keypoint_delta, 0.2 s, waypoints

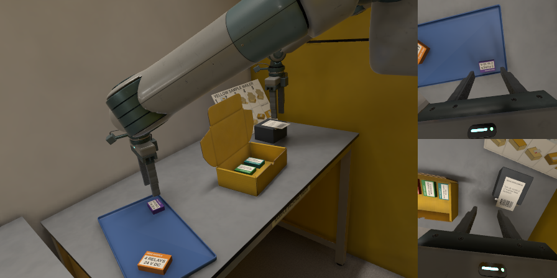R 252 421 1227, 0 100 1, 60 -1 80, 61. L -250 494 839, 1 100 -1, -49 1 87, 77. Base. Camera 584, -5 38 92, 99 12 0

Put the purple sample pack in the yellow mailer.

R500500500 L500507501 B500500500
